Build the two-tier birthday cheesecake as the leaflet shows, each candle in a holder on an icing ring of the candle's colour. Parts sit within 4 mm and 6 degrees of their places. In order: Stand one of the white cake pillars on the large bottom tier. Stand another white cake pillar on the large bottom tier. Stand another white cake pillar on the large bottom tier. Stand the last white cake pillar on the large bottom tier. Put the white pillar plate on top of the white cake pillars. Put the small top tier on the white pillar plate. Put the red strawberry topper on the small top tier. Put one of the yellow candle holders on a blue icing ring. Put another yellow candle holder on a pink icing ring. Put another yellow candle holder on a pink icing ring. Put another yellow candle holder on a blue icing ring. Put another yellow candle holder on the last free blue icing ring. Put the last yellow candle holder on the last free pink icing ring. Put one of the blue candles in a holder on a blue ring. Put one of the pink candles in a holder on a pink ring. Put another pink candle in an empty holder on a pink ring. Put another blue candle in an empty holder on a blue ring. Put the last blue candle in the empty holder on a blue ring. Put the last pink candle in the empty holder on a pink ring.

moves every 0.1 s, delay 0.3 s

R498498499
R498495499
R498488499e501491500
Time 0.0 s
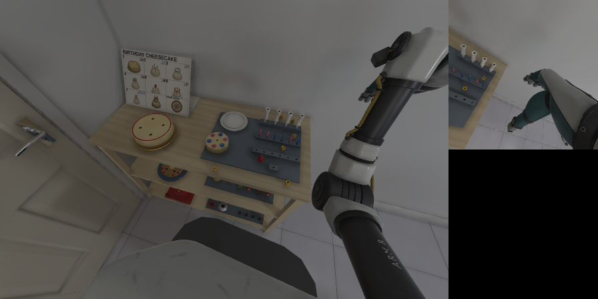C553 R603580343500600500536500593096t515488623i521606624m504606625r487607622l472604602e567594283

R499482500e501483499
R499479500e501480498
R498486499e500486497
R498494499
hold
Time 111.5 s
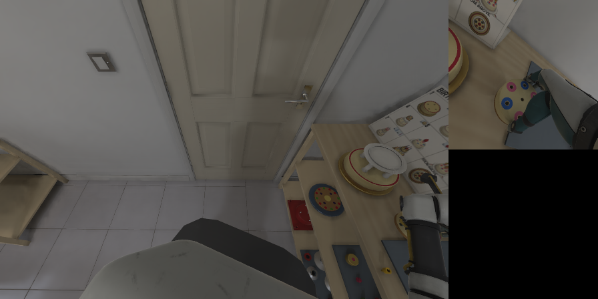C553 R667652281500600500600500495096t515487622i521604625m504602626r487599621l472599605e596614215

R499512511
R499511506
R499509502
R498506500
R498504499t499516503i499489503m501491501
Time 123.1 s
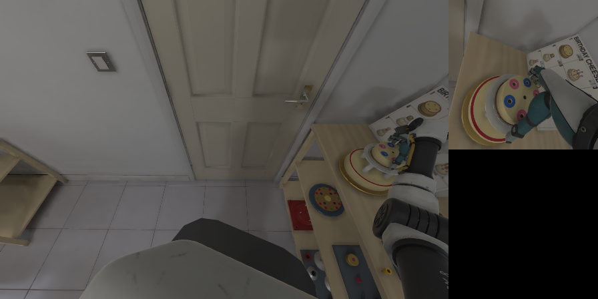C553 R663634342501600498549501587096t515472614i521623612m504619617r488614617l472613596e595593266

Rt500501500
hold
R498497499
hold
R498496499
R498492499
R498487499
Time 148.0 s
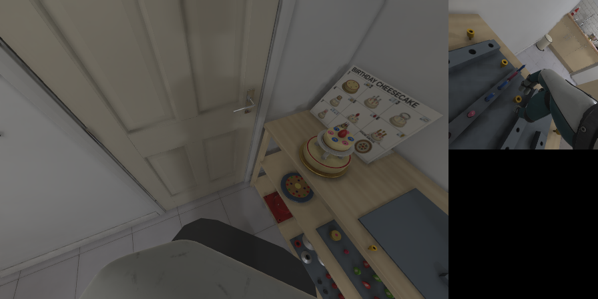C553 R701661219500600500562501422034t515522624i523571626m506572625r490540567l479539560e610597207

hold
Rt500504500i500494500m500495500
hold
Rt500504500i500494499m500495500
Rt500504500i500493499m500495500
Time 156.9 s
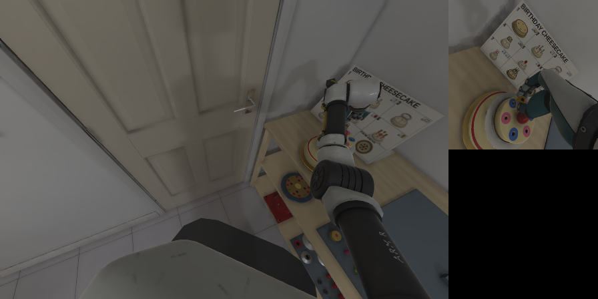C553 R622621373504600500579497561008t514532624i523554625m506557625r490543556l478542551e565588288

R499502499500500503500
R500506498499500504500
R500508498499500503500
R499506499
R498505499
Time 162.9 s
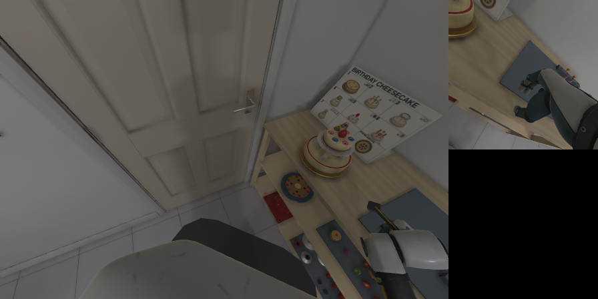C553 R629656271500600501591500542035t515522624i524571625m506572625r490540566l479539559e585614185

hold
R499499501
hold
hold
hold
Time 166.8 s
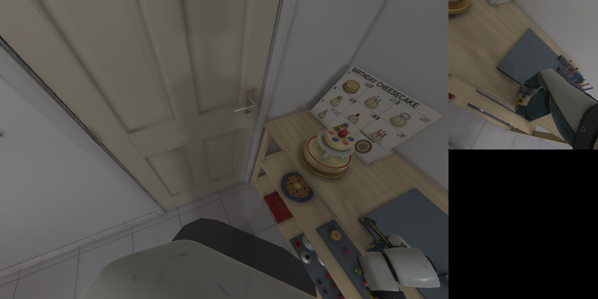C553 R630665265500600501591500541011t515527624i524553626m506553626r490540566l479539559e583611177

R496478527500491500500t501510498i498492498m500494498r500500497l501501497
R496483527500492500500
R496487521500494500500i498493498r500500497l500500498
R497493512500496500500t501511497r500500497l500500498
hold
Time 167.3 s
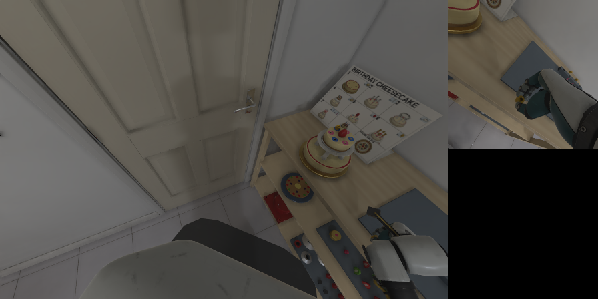C553 R628655273500600500587500549008t515531624i524554625m506553625r490540562l479539556e587611182

Rr500501498l500501498
hold
hold
R498496507500499500500r500501499l500501499
R497493514500496500500
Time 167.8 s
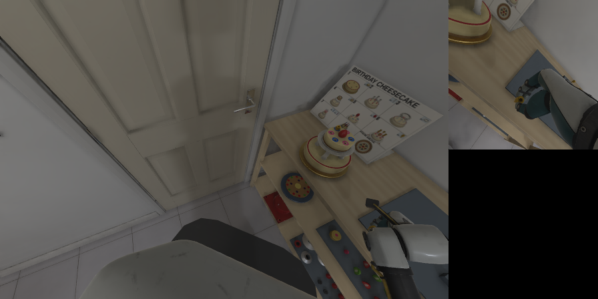C553 R628652278500600500584500555008t515530624i524554626m507553625r490540558l479540553e586614187

R495488524500493500500
R494483532500490500500r499501499l500501499
R493479542500487500500
R492477548500484500500
R492475551500484500500
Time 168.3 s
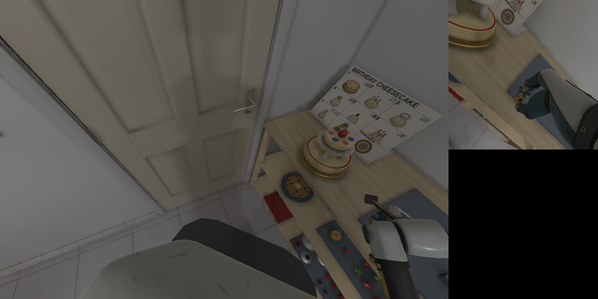C553 R627650283500600500581500559008t515530624i524554626m507553625r490542557l478541552e585618193

R492474551500484500500
R492474550500484500500
R492474551500483499500
R492474550500483499500
R492474548500484500500
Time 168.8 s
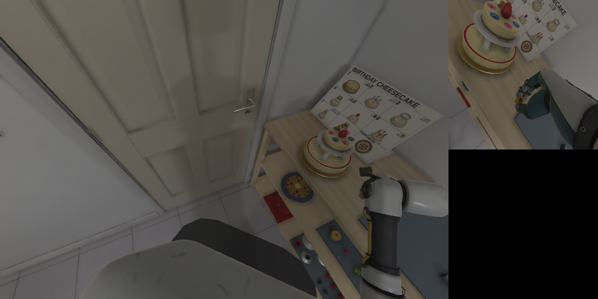C553 R623638306499600500562500578008t515530624i524554626m507553625r490542556l478542551e579625221

R492474548501484500500
R492474548501484500500
R491474549501484500500
R491474549500484500500
R491479550500484499500
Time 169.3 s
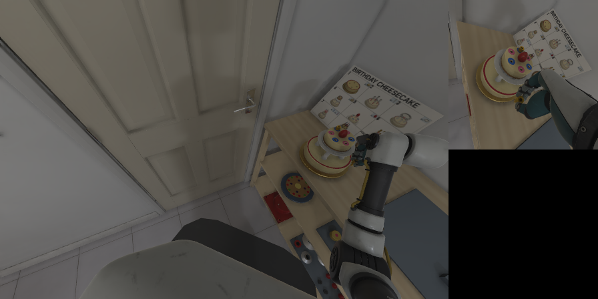C553 R620626332500600499537501593008t515530624i524554626m507553625r490542556l478542551e577618251

R491484550501484499500
R492497543501486500500
R495507533501489500500
R497514521501492500500
R498514512501496499500
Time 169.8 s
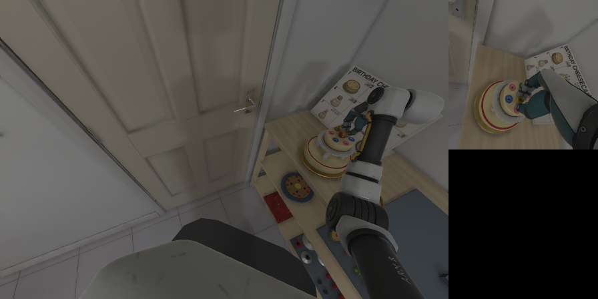C553 R616615358500600499508501600008t515530624i524554626m507553625r490542556l478542551e575600275

R498509504
R498502501501500500500t502509498i499494498m499495498r500501499
Rt501508498i499495498m499496498r500501500
hold
hold
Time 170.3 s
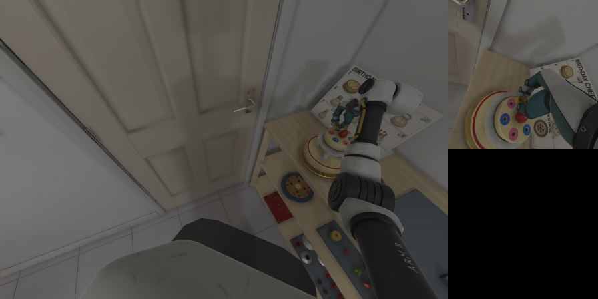C553 R614621369500600499495501600008t515530624i524554626m507553625r490542556l478542551e575592281

hold
hold
R499498497
hold
R498498498
hold
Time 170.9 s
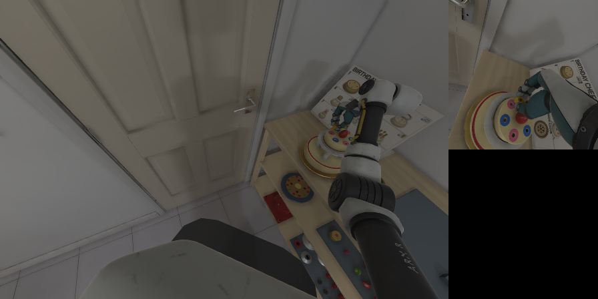C553 R614621369500600500495500600008t516530624i524554626m506553625r490543556l478542551e575592281

R498498499
hold
R499500499
R499504498499500499500
R498506497498500499500
R498506498
R498505499
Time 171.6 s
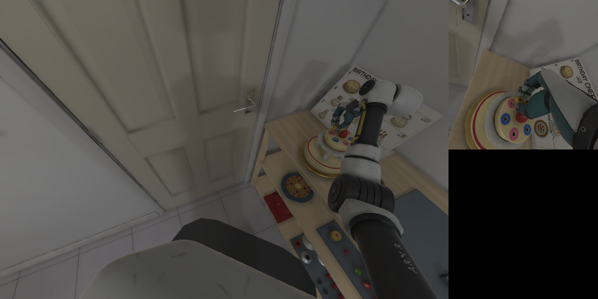C553 R614621369500600500495500600008t516530624i524554626m506553625r490543556l478542551e575592281

R498506499
R498504499
R499501500
R499499500
hold
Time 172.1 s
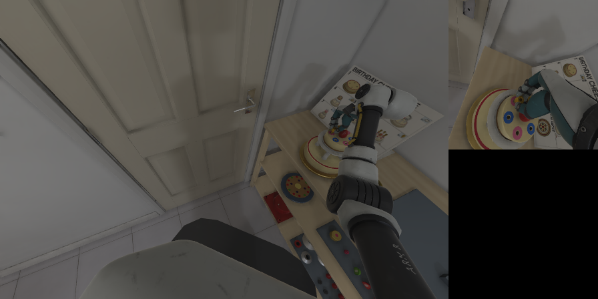C553 R614625368500600498495502600008t516530624i524554626m506553625r490543556l478542551e574593280

Rt500509498i498494498m500497499
hold
R498501499500500499500
R498504499500500498500t501508498i499495498
Rt500503499i500498499m500499499
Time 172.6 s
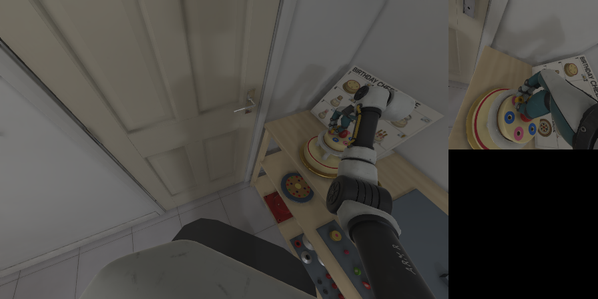C553 R614626368500600498495502600008t515530624i524554626m506553626r490543556l478542551e574593280

Rt500499500i500501500m500501500
Rt500497500i500503500m500503500
Rt500495500i500505500m500505500
Rt500491500i501515500m500515500r500500503l500499501
Rt500494500i499512500m500513500r500500504l501498505
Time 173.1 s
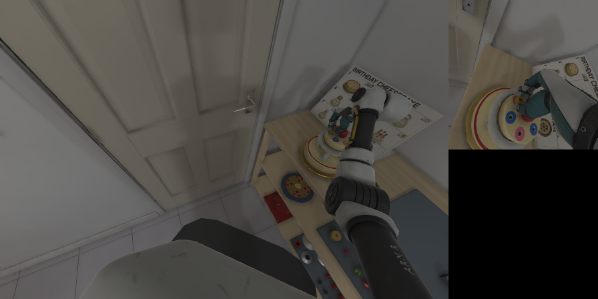C553 R614627368502600498495502600010t515529624i524555626m506554626r490543556l478542551e574594280

Rt500501500i499508500m500508500r500499504l500498504
Ri499501500r500498506l501498506
Rr500497504
Rr500498503l501499504
R498499499t500501500r500500502
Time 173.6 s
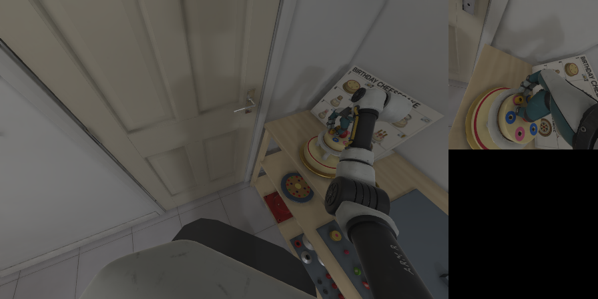C553 R614627368502600498495502600030t515523624i524568626m506568626r490542560l478540555e574594280

Rr500500502
R499493498
R499486497
R501475495500499500500
R502468492500498500500
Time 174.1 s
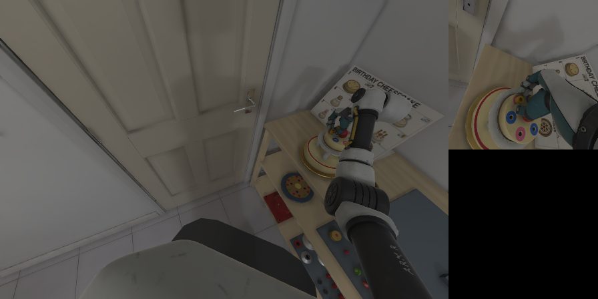C553 R614628368502600498495502600026t515526624i524568626m506567626r490540565l479539559e574594280

R506467481500495500500
R509474469500492500500t500496500i500504500m500504500
R514486457500490501500
R517497450500488501500
R518505447500487501500
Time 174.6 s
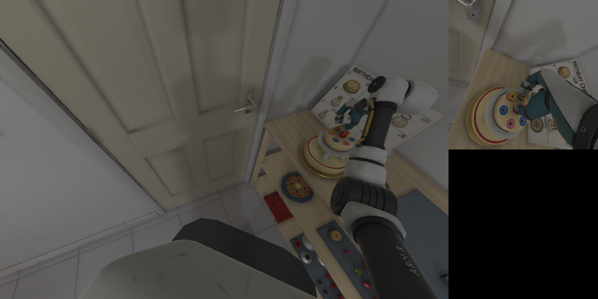C553 R616615362502600499490502600026t515526624i524568626m506568626r490540566l479539559e577593279

R517509447500487501500
R515510449500487501500
R514510453500488501500
R511508463500491501500
R508505474499493501500
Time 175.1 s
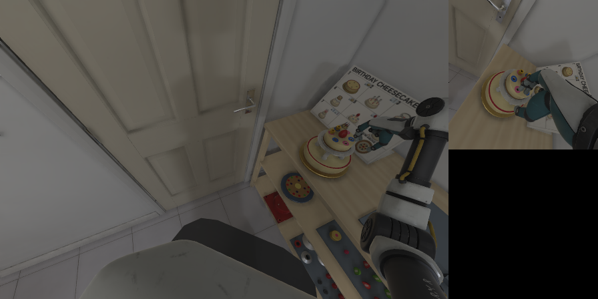C553 R625616338502600500470501595034t515522624i524572626m506571626r490540566l479539559e591602261

R503502486
R500500495
hold
hold
hold
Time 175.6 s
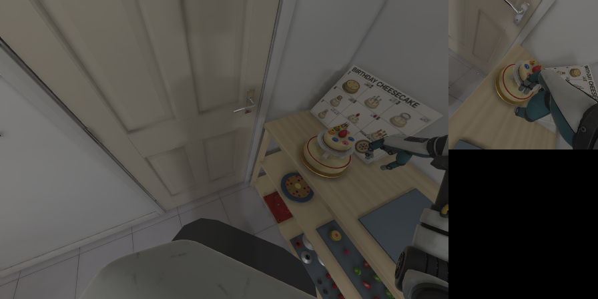C553 R630619324501600499458501591034t515522624i524572626m506571626r490540566l479539559e601603244

B499499497
B496495488
B492488474
B488482459
B483477446
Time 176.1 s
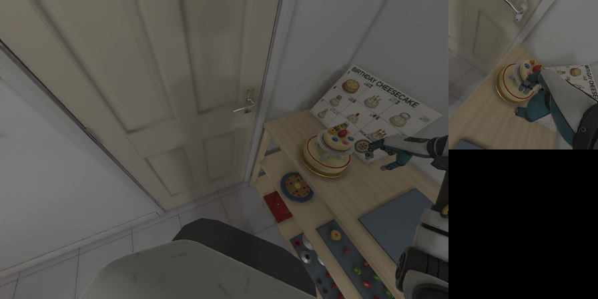C553 R630619323501600499458501591034t515522624i524572626m506571626r490540566l479539559e601603244

B479473435
R499498497501500500500 B477471430
R497497499 B477470427
B477470428
B478472432
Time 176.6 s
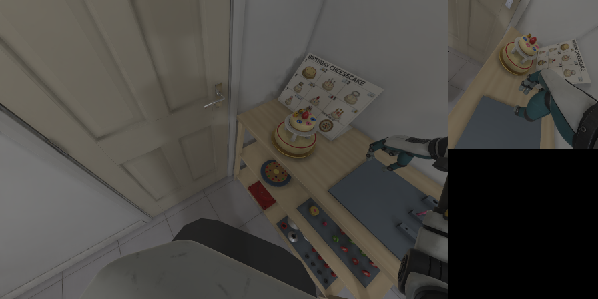C553 R630620323501600499458501591034t515522624i524572626m506571626r490540566l479539559e600603246

B480475439
B484479450
B488484462
B493490476
hold
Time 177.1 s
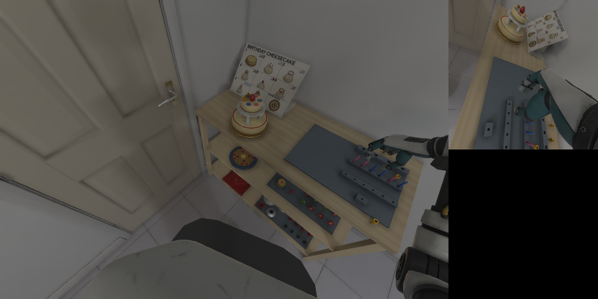C553 R630619324501600500458500591034t515522624i524572626m506571626r490540566l479539559e599603247

hold
hold
hold
hold
hold
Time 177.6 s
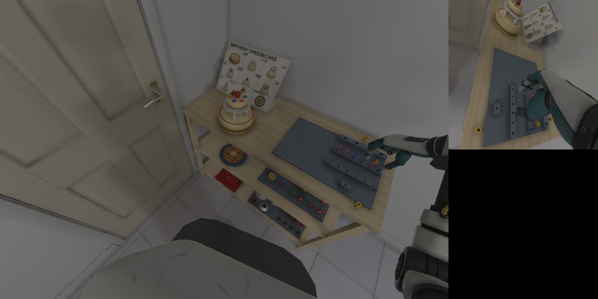C553 R629619324501600500458501591034t515522624i524572626m506571626r490540566l479539559e601603244

hold
hold
hold
R499503497500499500500
R500509493
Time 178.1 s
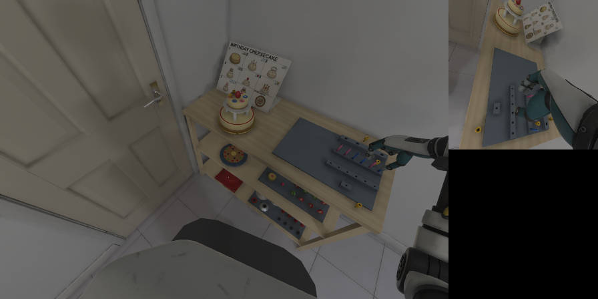C553 R630619324501600500458501591034t515522624i524572626m506571626r490540566l479539559e601603244

R502519487500497500500
R502527482500496500500
R503537478500495500500
R504542476500494500500
R505546475500493500500
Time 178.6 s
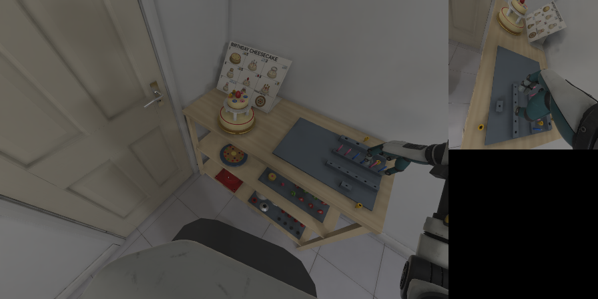C553 R631625320501600500455501589034t515522624i524572626m506571626r490540566l479539559e602604240

R506545476501493500500
R505542477501494500500
R504535480500495500500
R502526484500496500500
R500517489
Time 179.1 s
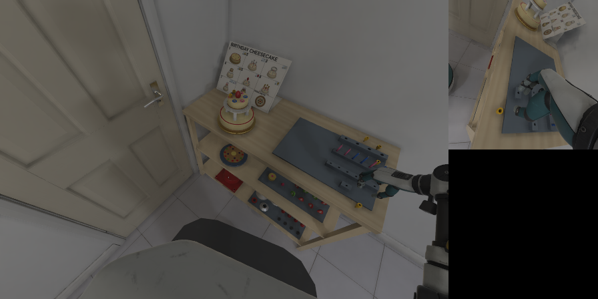C553 R634648308500600500445500584034t515522624i524572626m506571626r490540566l479539559e602608227

R499508493500499500500
hold
hold
hold
R498501499
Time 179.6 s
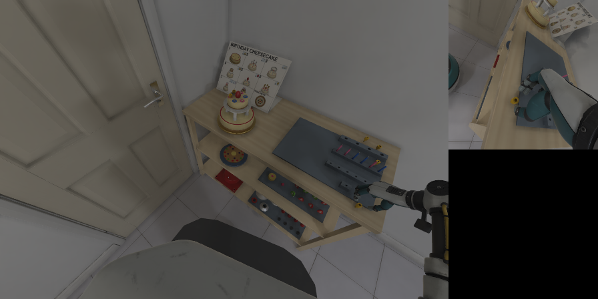C553 R635659302500600500441500581034t515522624i524572626m506571626r490540566l479539559e601609223

R498506499
R498510498
R498511499
R498509499
R498506500
hold
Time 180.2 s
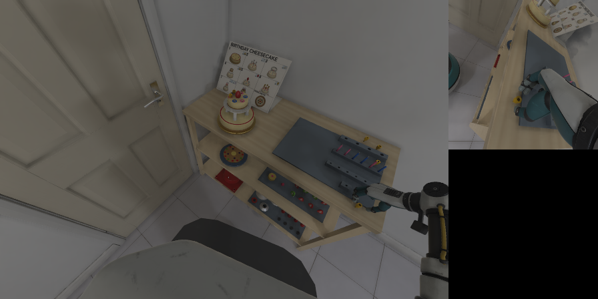C553 R635663302500600500441500581034t515522624i524572626m506571626r490540566l479539559e601610223

hold
hold
Rt500506500i500494500m500494500
hold
Rt500506500i500493500m500494500
Rt500505500i500493500m500494500
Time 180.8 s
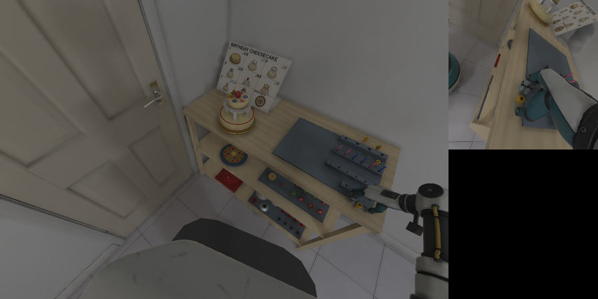C553 R635665302500600500441500581034t515522624i524571626m506571626r490540566l479539559e600611224

Rt500505500i500493500m500494500
Rt500504500i500493500m500494500
Rt500505500i500493500m500494500
Rt500505500i500493500m500494500
R499495500t500500499i500493499m500499499
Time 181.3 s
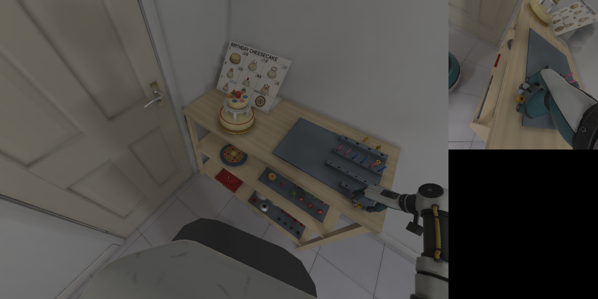C553 R635665302500600500441500581015t515531625i524560626m506561626r490540566l479539559e600611224

R499490501t500505498i499497498m500497498
R497480507500502500500t501510497i499497498m500496497r500500498l500501498
R495469515500505500500t501512497r500500497l501500497
R493463525500509500500t501510497
R491462535500512500500r500500497l501501497
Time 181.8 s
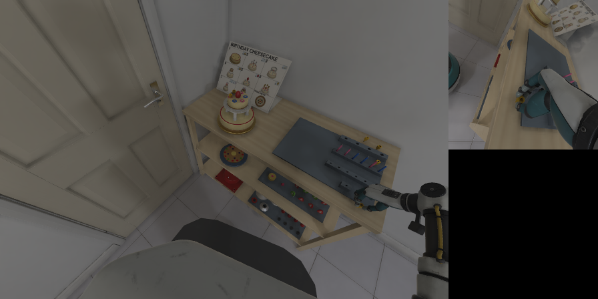C553 R635663302500600500442500581009t515532624i524554626m506558625r490540566l479539559e600610224

R490463543500514500500t501508498i499496498m499495498r500500497l501500497
R491463547500515499500
R491464547500515499500r500500497l500500498
R491465546500515500500
R491466544500514500500
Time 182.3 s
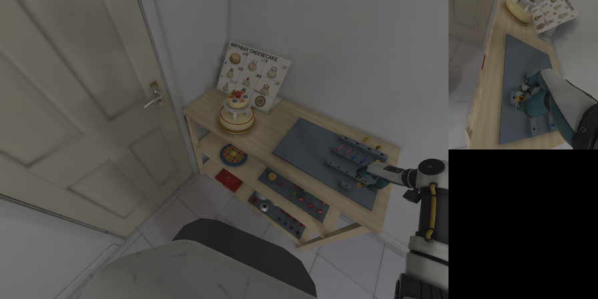C553 R631645318500600500458500591008t515534624i524555625m506558626r490540561l479539555e598610232

R491467541500514500500i499496499r500501498l500501498
R492471534500512499500t500509497
R493476526500509499500t500508498
R495485515500505499500t500509497r500501499l500501499
R497492506
